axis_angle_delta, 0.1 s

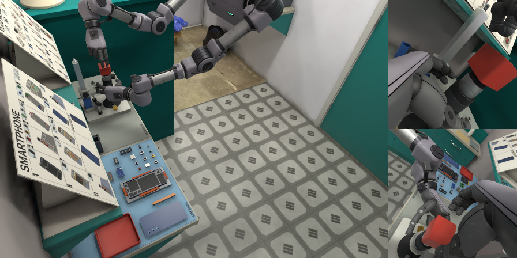R 642 -152 1133, 3 -2 -100, 27 96 -1, 67, tips 15 6 124, 24 88 125, 5 88 125, -11 40 66, -27 37 60. L 648 -144 1007, -12 -97 -23, -99 13 -2, 79, tips 15 -1 124, 25 -94 125, 5 -94 126, -11 -41 65, -27 -38 59. Base. Camera 977 945 1857, -43 -53 -73, -81 59 5

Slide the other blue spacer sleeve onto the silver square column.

right thumb: -0.1 -0.1 0.0; index: 0.0 0.0 0.0; middle: 0.0 0.1 0.0; ring: 0.0 0.0 0.0; little: 0.0 0.0 0.0
left position: 0.0 0.6 0.2; gripper: 7.9; thumb: 0.0 0.1 0.0; index: 0.0 0.0 0.0; middle: 0.0 0.0 0.0; ring: 0.0 0.0 0.0; little: 0.0 0.0 0.1
base: 0.0 0.0 0.0
